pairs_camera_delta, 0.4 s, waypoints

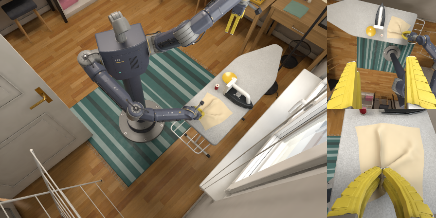R 280 30 1636, 51 1 86, 59 72 -36, 0. L 384 -460 1193, 1 43 90, -49 79 -37, 110. Camera 2391, -1 -43 -90

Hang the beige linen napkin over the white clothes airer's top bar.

R: position x=-49 y=-25 z=-128 rotation rx=+3.3 ry=+5.4 rz=-0.6 grip=-1 | L: position x=+0 y=+0 z=+0
